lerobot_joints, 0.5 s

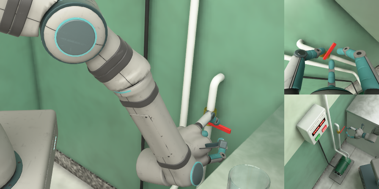R joints -10 10 92 52 136 57 17, 571 313 737, 67 71 -23, -14 -18 -97, 44, tips 0 -34 178, 26 15 178, -26 15 178. Camera 273 -581 1431, 9 85 -53, 100 -9 2
{"j1.pos": -9.9, "j2.pos": 10.4, "j3.pos": 92.0, "j4.pos": 51.9, "j5.pos": 136.2, "j6.pos": 57.2, "j7.pos": 16.8, "grip.pos": 24, "thumb_x.pos": 0.0, "thumb_y.pos": -34.4, "thumb_z.pos": 178.2, "index_x.pos": 26.5, "index_y.pos": 15.1, "index_z.pos": 177.9, "middle_x.pos": -26.3, "middle_y.pos": 14.9, "middle_z.pos": 177.9}

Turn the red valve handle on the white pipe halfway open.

{"j1.pos": -10.7, "j2.pos": 12.6, "j3.pos": 90.6, "j4.pos": 52.3, "j5.pos": 139.1, "j6.pos": 58.2, "j7.pos": 16.3, "grip.pos": 26, "thumb_x.pos": 0.0, "thumb_y.pos": -33.8, "thumb_z.pos": 179.2, "index_x.pos": 29.4, "index_y.pos": 16.6, "index_z.pos": 179.4, "middle_x.pos": -29.3, "middle_y.pos": 16.8, "middle_z.pos": 179.4}
